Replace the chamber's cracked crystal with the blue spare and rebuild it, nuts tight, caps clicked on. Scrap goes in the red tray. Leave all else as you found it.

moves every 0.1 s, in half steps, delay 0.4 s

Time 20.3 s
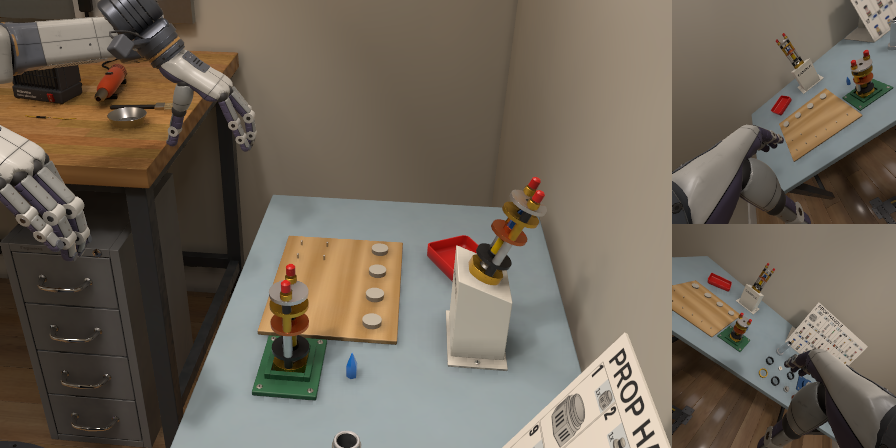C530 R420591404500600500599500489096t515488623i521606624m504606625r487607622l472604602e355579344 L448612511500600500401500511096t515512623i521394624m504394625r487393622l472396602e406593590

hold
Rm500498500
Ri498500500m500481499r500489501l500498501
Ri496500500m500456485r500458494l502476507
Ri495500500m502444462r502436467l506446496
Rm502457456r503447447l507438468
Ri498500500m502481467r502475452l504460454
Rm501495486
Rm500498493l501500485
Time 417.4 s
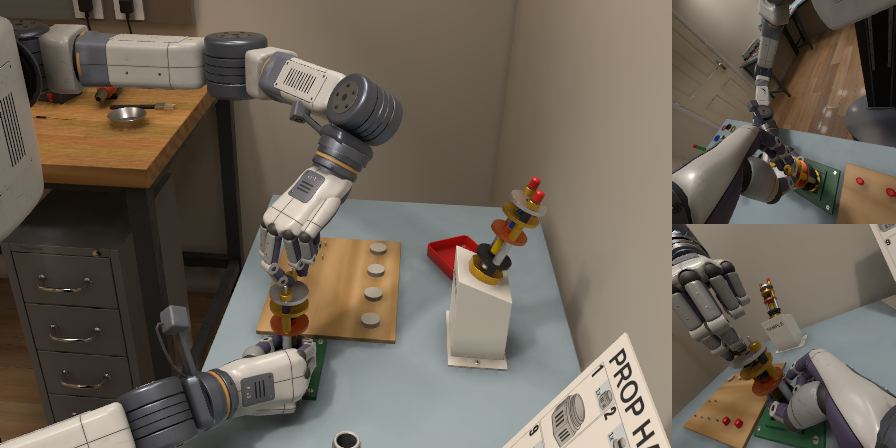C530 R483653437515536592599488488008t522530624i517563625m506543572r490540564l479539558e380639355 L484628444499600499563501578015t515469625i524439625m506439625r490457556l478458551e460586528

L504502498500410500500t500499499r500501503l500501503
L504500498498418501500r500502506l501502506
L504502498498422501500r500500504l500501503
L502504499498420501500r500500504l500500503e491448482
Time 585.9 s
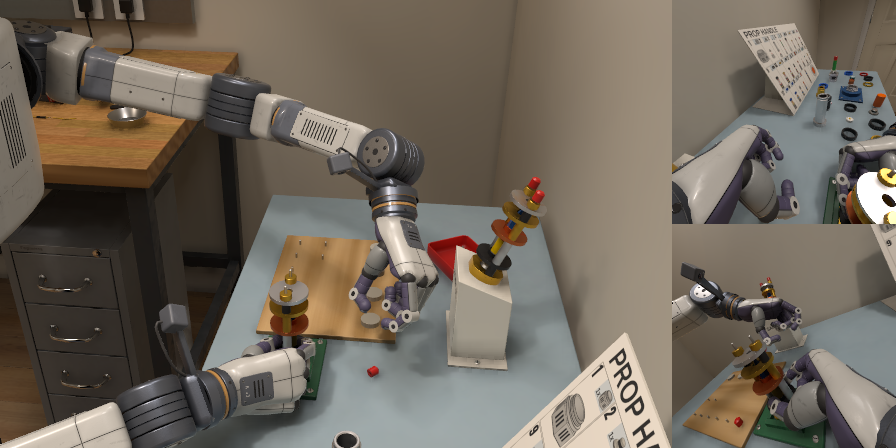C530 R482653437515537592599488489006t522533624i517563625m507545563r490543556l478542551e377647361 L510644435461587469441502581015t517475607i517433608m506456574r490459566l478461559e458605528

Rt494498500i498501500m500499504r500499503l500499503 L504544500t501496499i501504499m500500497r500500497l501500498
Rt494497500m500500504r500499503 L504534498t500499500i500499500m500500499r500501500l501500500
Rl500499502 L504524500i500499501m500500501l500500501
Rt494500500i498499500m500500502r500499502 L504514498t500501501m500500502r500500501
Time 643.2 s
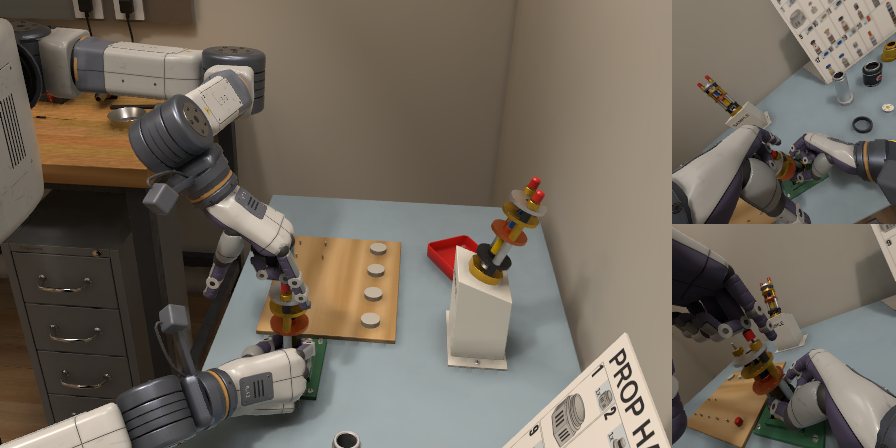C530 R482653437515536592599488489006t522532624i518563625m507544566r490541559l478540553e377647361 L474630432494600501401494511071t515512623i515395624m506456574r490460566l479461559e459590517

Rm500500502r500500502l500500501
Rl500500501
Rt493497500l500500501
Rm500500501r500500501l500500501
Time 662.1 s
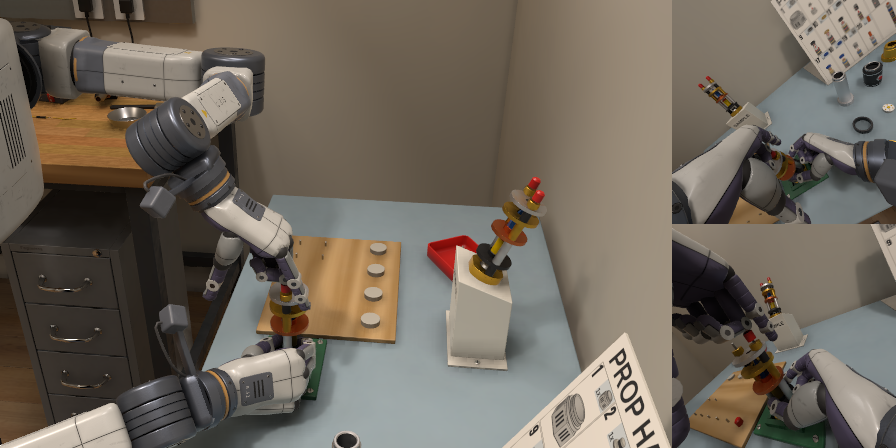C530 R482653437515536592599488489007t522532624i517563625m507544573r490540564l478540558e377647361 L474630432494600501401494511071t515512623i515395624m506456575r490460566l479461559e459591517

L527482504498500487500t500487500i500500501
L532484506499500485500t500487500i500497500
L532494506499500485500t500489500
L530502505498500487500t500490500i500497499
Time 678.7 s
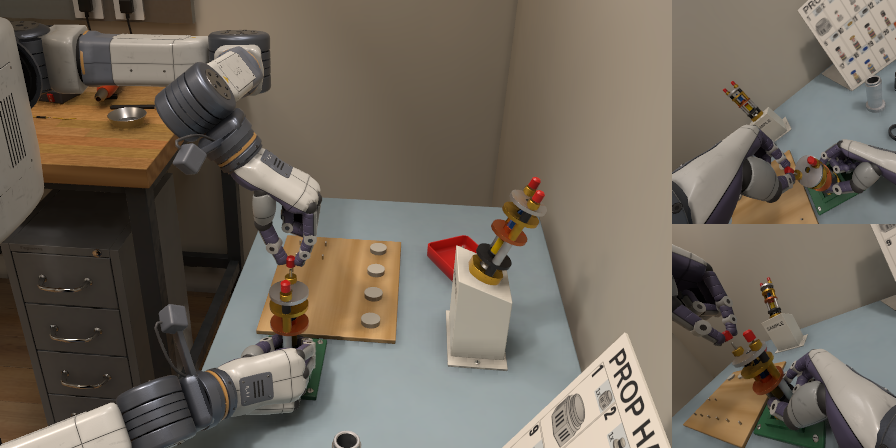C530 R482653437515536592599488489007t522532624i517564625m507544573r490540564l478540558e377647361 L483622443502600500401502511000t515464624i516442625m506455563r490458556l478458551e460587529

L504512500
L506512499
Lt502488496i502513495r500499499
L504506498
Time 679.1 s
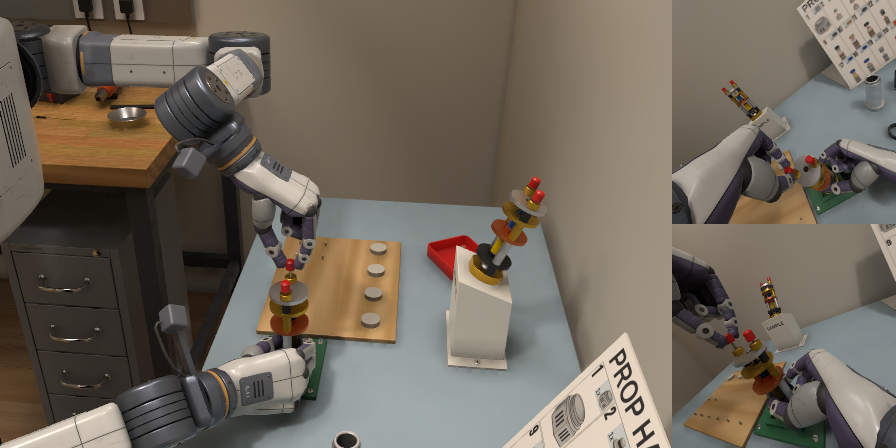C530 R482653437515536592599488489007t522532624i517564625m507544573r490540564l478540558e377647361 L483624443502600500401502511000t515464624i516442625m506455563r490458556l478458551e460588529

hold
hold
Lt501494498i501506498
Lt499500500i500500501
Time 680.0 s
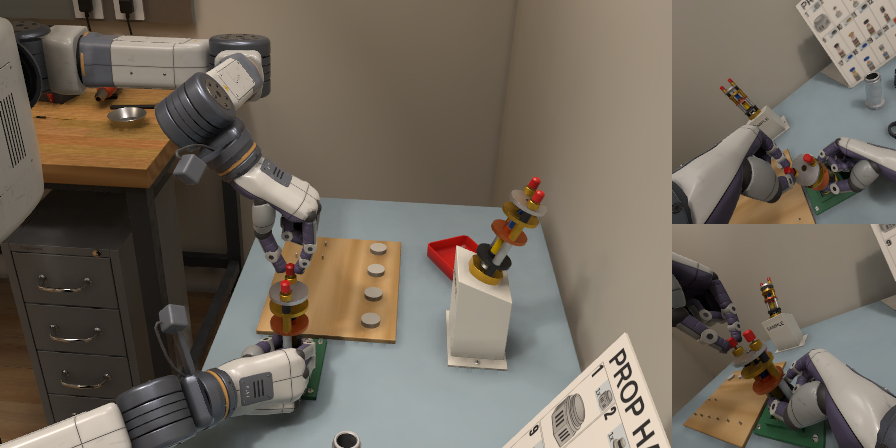C530 R482653437515536592599488489007t522532624i517564625m507544573r490540564l478540558e377647361 L483625443502600499401502511002t515465624i516441626m506455563r490457556l478458551e460589529

Lt500501500m500501507r500503504
Lt501511500i500489500m500500506r500501505l500500502
L506500499t501523500i500478500m500499504l500499503
L504500498500498500500t501533500i500468500m500500502
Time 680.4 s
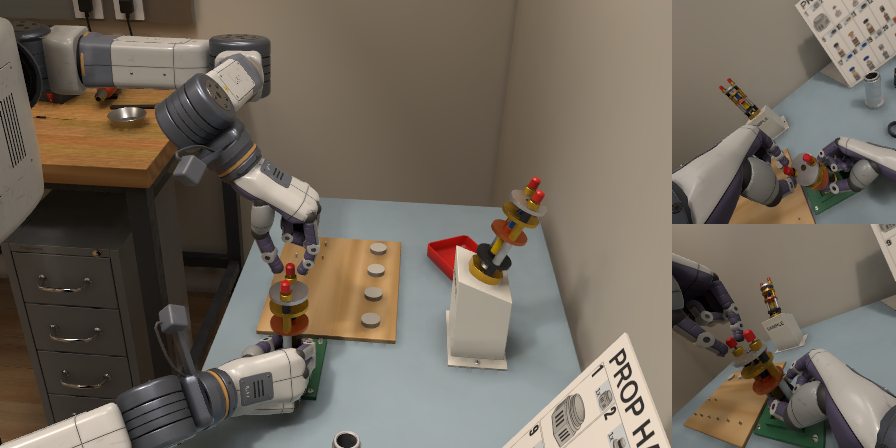C530 R482653437515536592599488489007t522532624i517564625m507544573r490540564l478540558e377647361 L483626443502600500401502511010t515471624i515435625m507456565r490459559l478460553e460589529

L504498498501496502500t500531499i500471499m500500503r500500502l500500503
L503500496501494502500t500521498i500480498
L503500496501492502500
L502502495500490500500
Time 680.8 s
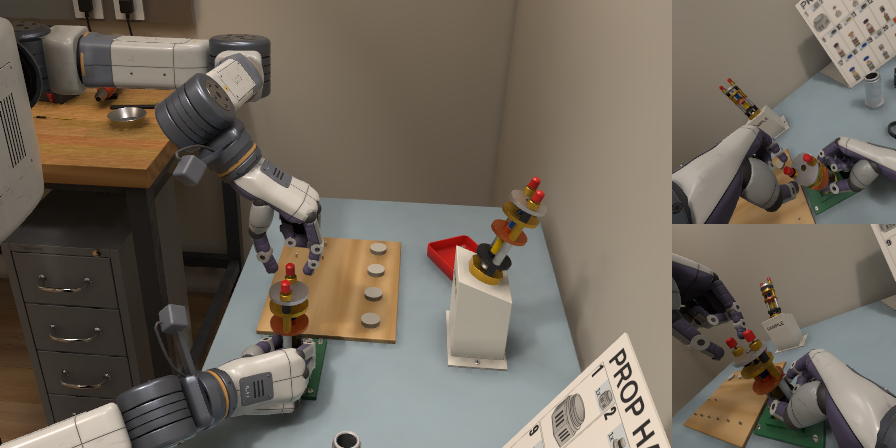C530 R482653437515536592599488489007t522532624i517564625m507544573r490540564l478540558e377647361 L483625443502600500401502511032t515485625i515420626m507456572r490460564l479460557e460588529

L502500495501490502500
L500500496501488502500
L499500494499488503500e500486487
L499502494499486503500e498478487
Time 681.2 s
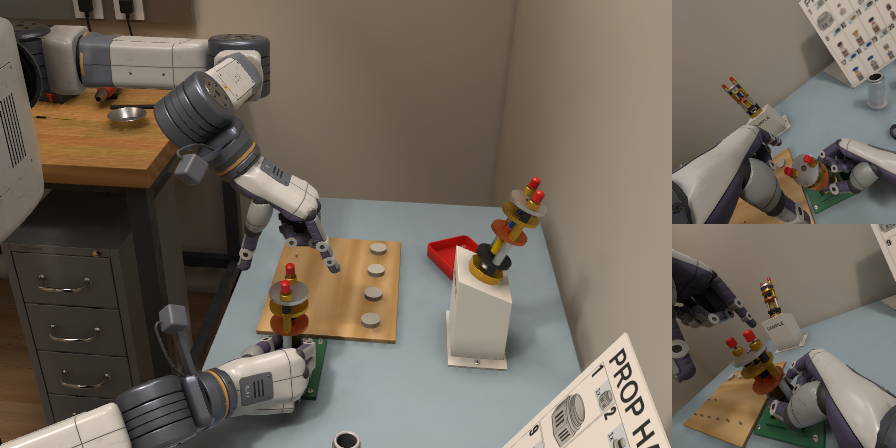C530 R482653437515536592599488489007t522532624i517564625m507544573r490540564l478540558e377647361 L483625443501600500400501506070t515511623i515396624m507457574r490460566l478461559e460588527

L502502495499486503500
L499502494501486502500e497478481
L499502494501486502500
L499502494501484502500e496474479
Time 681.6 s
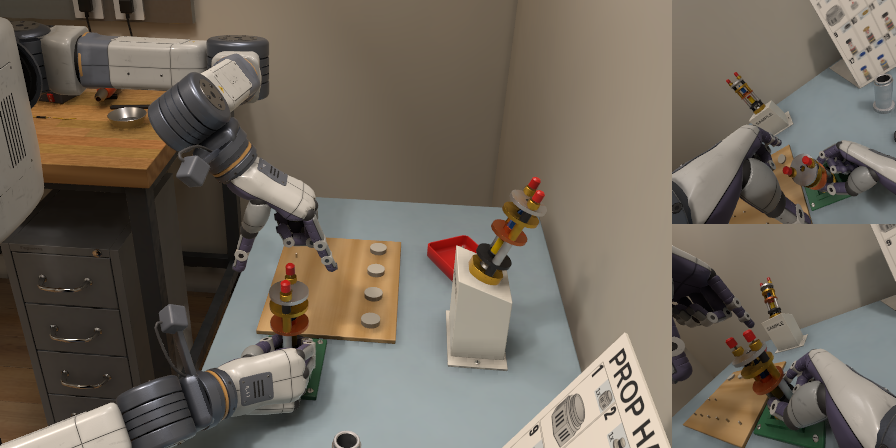C530 R482653437515536592599488489007t522532624i517564625m507544573r490540564l478540558e377647362 L482624442501600500400501499071t515512623i515396624m507457574r490460566l478461559e460587525

L499504494499484503500
L500502491499484503500e495478482
L498506492499484503500e495482482
L501506493499484503500e495482482
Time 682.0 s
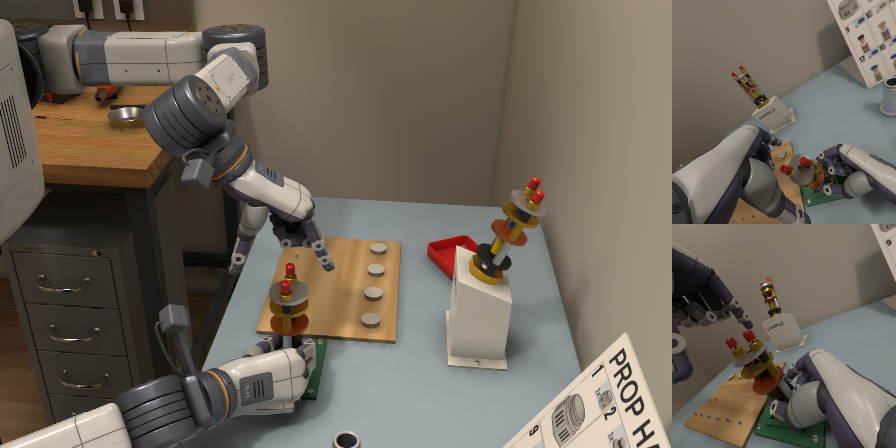C530 R482653437515536592599488489007t522532624i517564625m507544573r490540564l478540558e377647361 L481624441500600500401500488071t515512623i515396624m507457574r490460566l478461559e459582521

L499508494499484503500
L499510494501484502500e494486480
L499512494501484502500e494488480
L501510493499486503500e495484485
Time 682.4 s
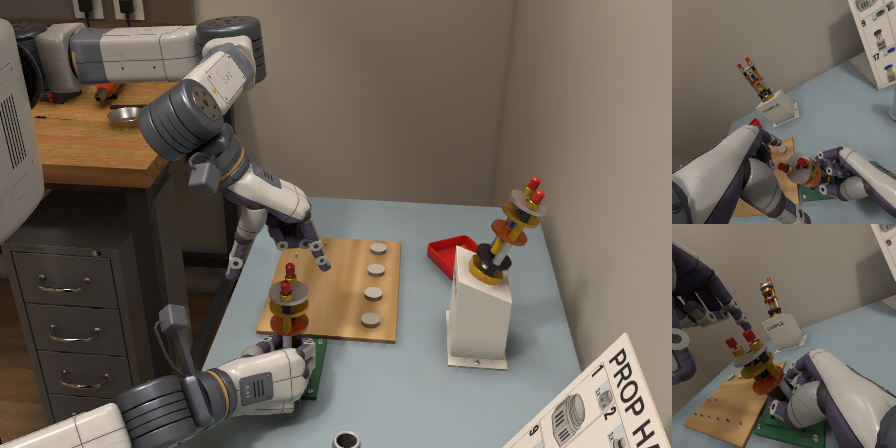C530 R482653437515536592599488489007t522532624i517564625m507544573r490540564l478540558e377647361 L480624440498600499403498477071t515512623i515396624m507457574r490460566l478461559e459578517

L502512495499486503500e495490487
L500510496499486503500e495490487
L500512496501488502500
L500510496501490502500
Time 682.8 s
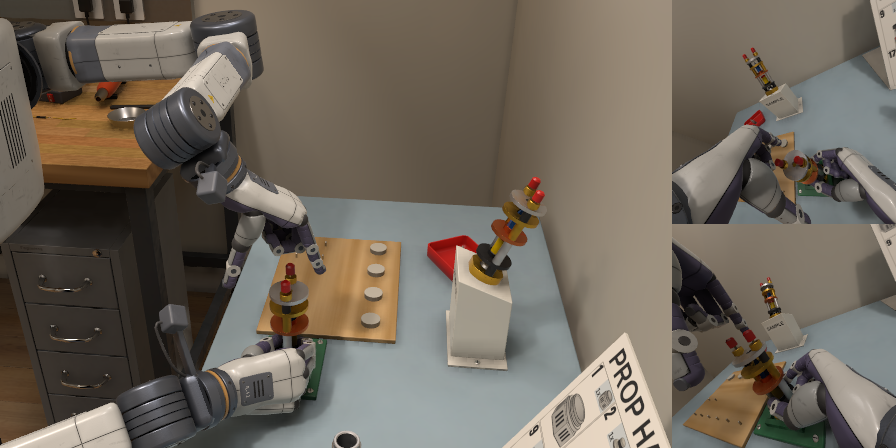C530 R482653437515536592599488489007t522532624i517564625m507544573r490540564l478540558e377647361 L479626438497600499406497466071t515512623i515396624m507457574r490460566l478461559e458576514

L502510495501490502500
L502508495499492503500
L502508495499494503500
hold
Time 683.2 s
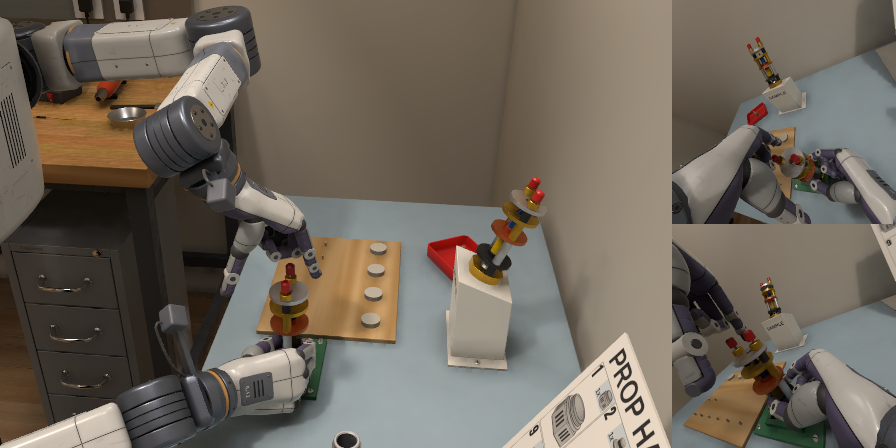C530 R482653437515536592599488489007t522532624i517564625m507544573r490540564l478540558e377647361 L478628438496600498409496458071t515512623i515396624m507457574r490460566l478461559e457575511

L504504498500496500500
hold
hold
hold
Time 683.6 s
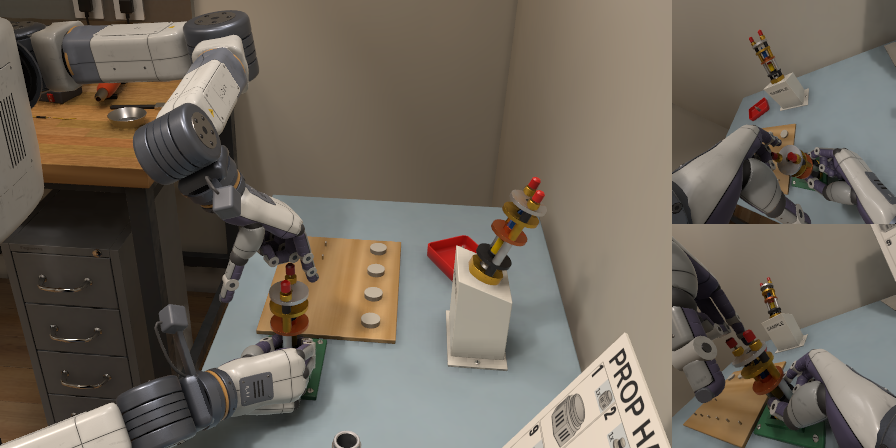C530 R482653437515536592599488489007t522532624i517564625m507544573r490540564l478540558e377647361 L477629437495600497412494453071t515512623i515396624m507457574r490460566l478461559e457576509

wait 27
L504506500
L504508498
L504510498
L504508498
L504508500
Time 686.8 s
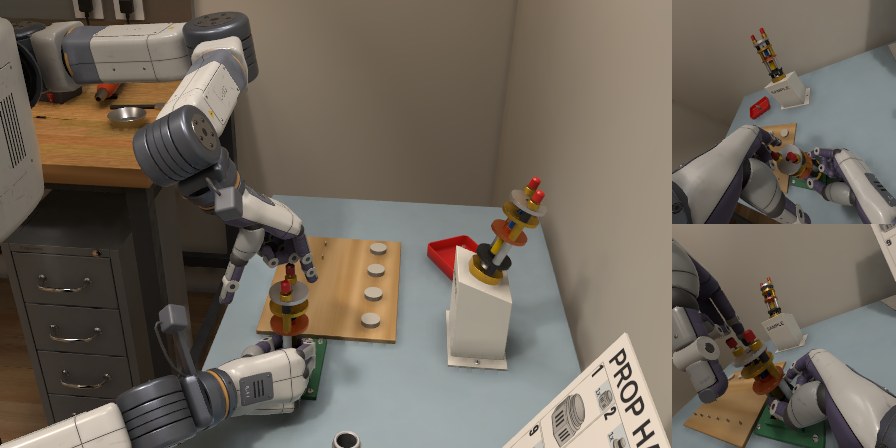C530 R482653437515536592599488489007t522532624i517564625m507544573r490540564l478540558e377647361 L477629437495600497412495452071t515512623i515396624m507457574r490460566l478461559e456577509

hold
L504508500
Lm499500500
hold
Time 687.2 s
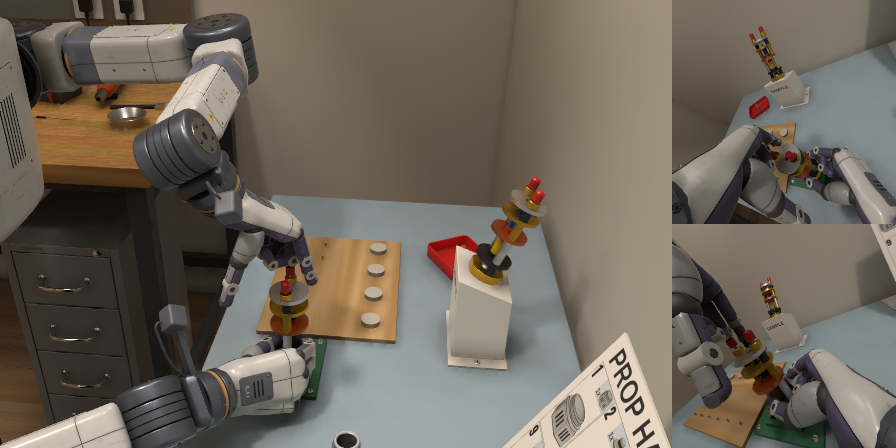C530 R482653437515536592599488489007t522532624i517564625m507544573r490540564l478540558e377647361 L477630437495600497412495452071t515512623i515396624m507457574r490460566l478461559e456577509

hold
hold
L505508497
hold
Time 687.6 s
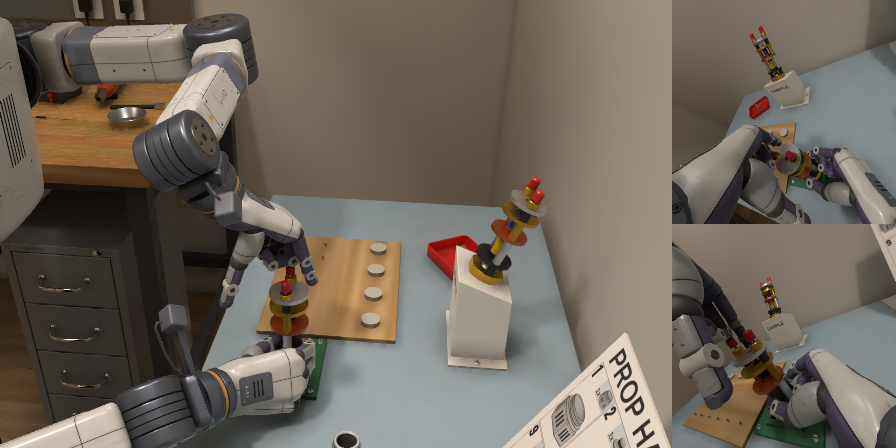C530 R482653437515536592599488489007t522532624i517564625m507544573r490540564l478540558e377647361 L477630437496600498412495452070t515512623i515396624m506457574r490460566l478461559e457577509

hold
Lm501499500
hold
hold
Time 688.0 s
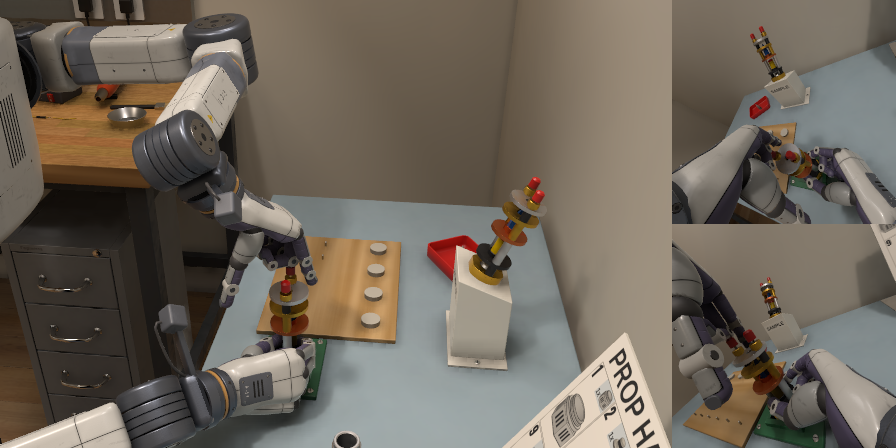C530 R482653437515536592599488489007t522532624i517564625m507544573r490540564l478540558e377647361 L477630437496600498412495452070t515512623i515396624m506457574r490460566l478461559e456577509

hold
hold
hold
Lm499500501
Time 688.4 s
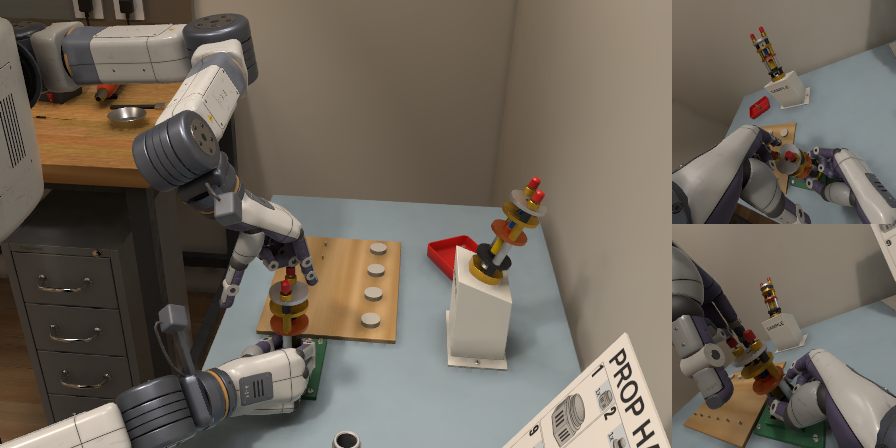C530 R482653437515536592599488489007t522532624i517564625m507544573r490540564l478540558e377647361 L477630437496600498412495452071t515512623i515396624m506456574r490460566l478461559e456577509

hold
Lm499501501
hold
hold
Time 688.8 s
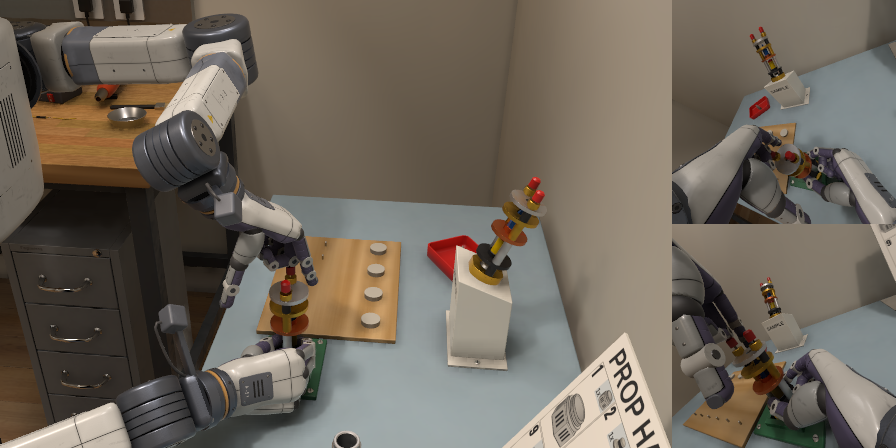C530 R482653437515536592599488489007t522532624i517564625m507544573r490540564l478540558e377647361 L477630437496600498412495452071t515512623i515396624m507456574r490460566l478461559e456577509

hold
hold
Lm501500499
Lm501499499
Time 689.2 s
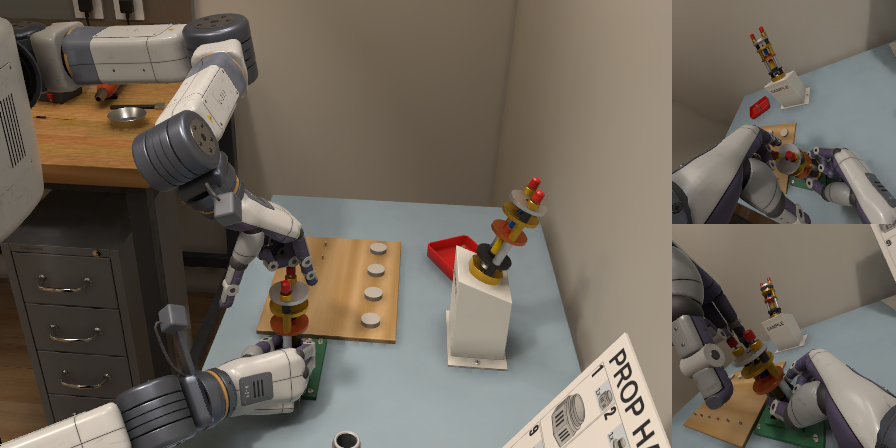C530 R482653437515536592599488489007t522532624i517564625m507544573r490540564l478540558e377647361 L477630437496600498412495452070t515512623i515396624m506457575r490460566l478461559e456577509

hold
hold
hold
hold
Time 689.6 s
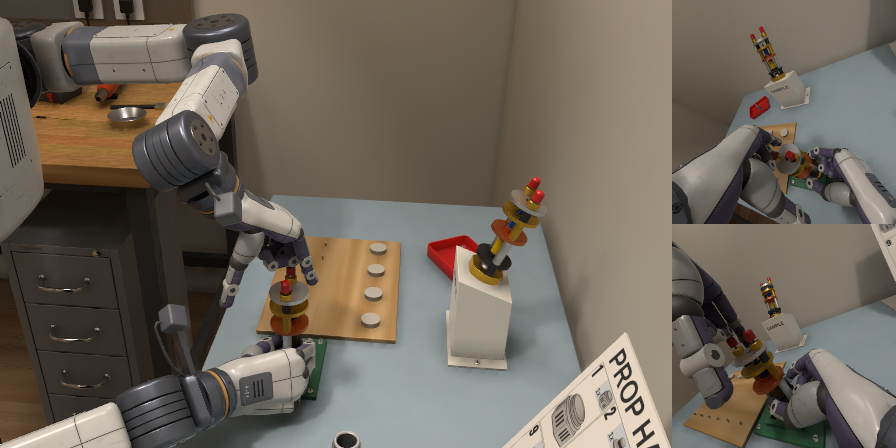C530 R482653437515536592599488489007t522532624i517564625m507544573r490540564l478540558e377647361 L477630437496600498412495452070t515512623i515396624m506457575r490460566l478461559e456577509

hold
hold
Lm499500501
hold
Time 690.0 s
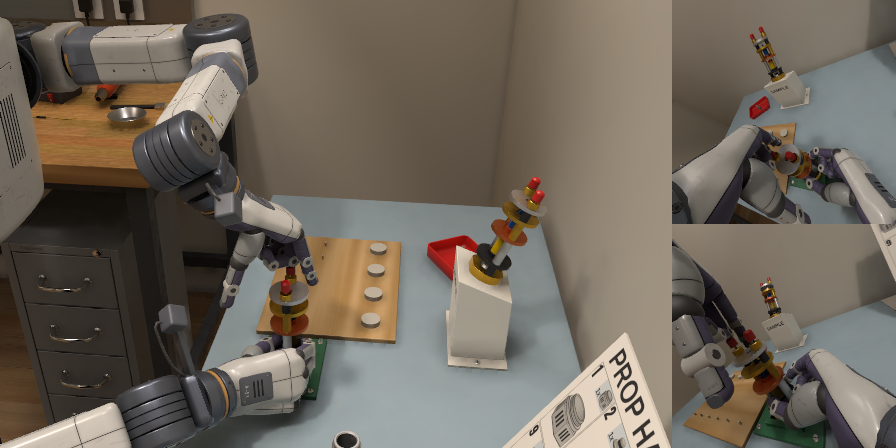C530 R482653437515536592599488489007t522532624i517564625m507544573r490540564l478540558e377647361 L478630437496600498412495452071t515512623i515396624m507456574r490460566l478461559e456577509

hold
hold
hold
L504510498
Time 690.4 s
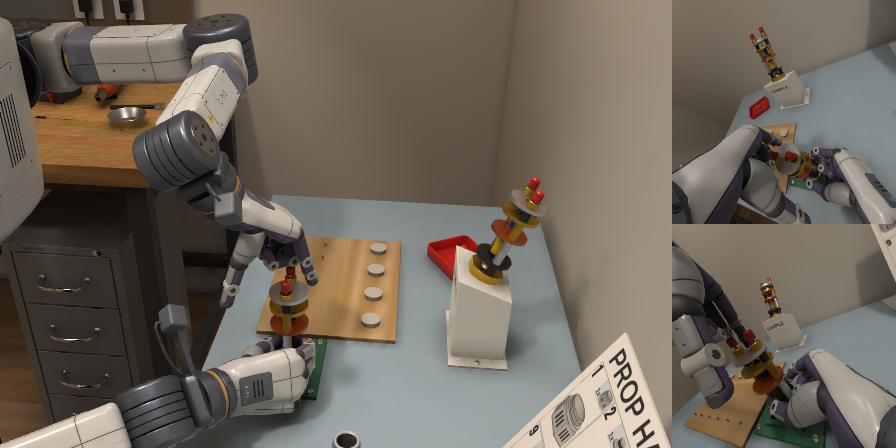C530 R482653437515536592599488489007t522532624i517564625m507544573r490540564l478540558e377647361 L477630437496600498412495452071t515512623i515396624m506456574r490460566l478461559e456577509

hold
L504512498
L505514497m500501500
Lm501501500
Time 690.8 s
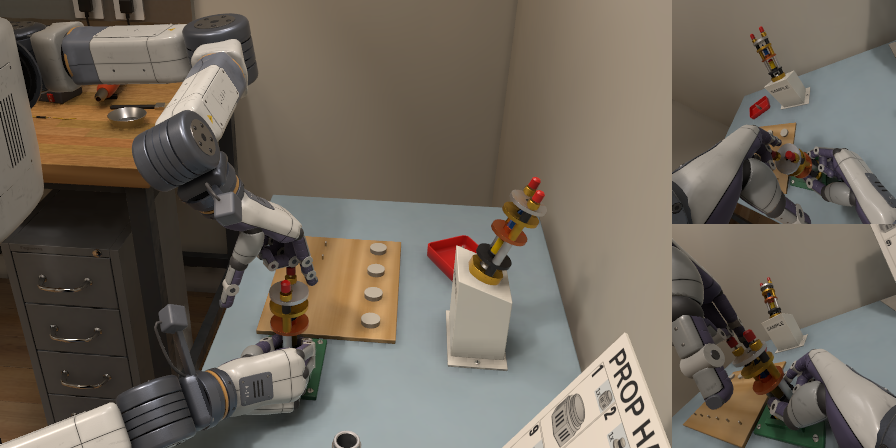C530 R482653437515536592599488489007t522532624i517564625m507544573r490540564l478540558e377647361 L477630437496600498412496452071t515512623i515396624m506456574r490460566l478461559e456577509

hold
hold
hold
hold
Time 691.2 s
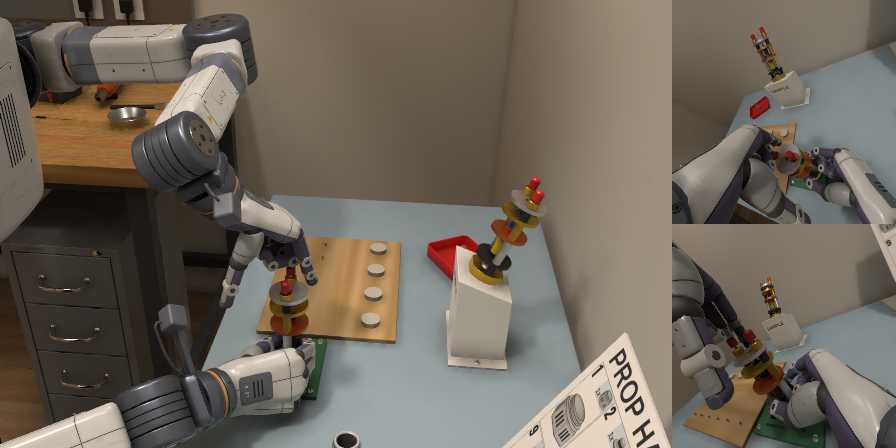C530 R482653437515536592599488489007t522532624i517564625m507544573r490540564l478540558e377647361 L477630437497600498412496452070t515512623i515396624m506457575r490460566l478461559e456577509

Lm500499500
hold
Lm499499500
hold
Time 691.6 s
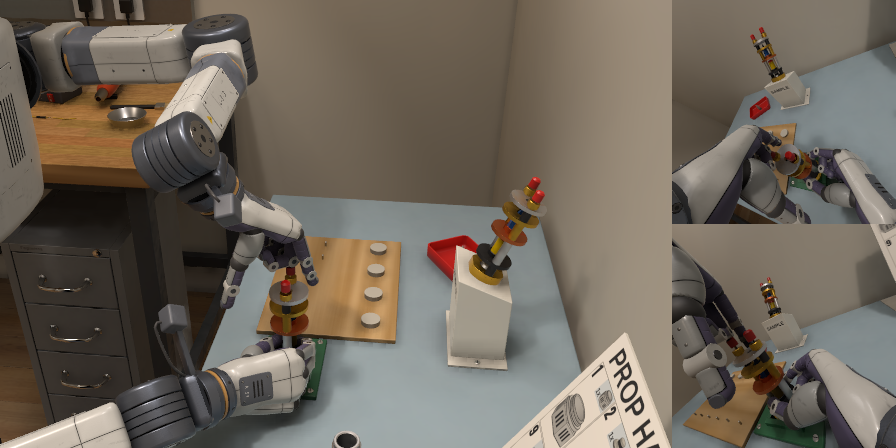C530 R482653437515536592599488489007t522532624i517564625m507544573r490540564l478540558e377647361 L478630437497600498412496452070t515512623i515396624m507457575r490460566l478461559e456577509

hold
hold
hold
hold
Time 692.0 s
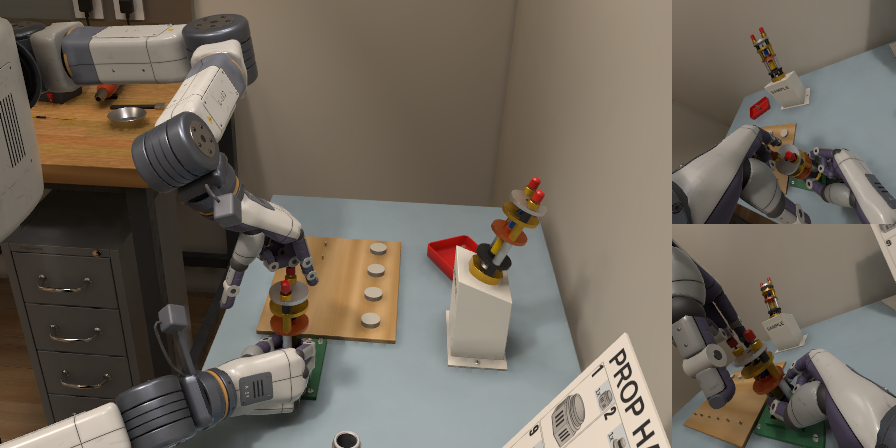C530 R482653437515536592599488489007t522532624i517564625m507544573r490540564l478540558e377647361 L478630437497600498412496452071t515512623i515396624m506456574r490460566l478461559e456577508

hold
hold
hold
hold
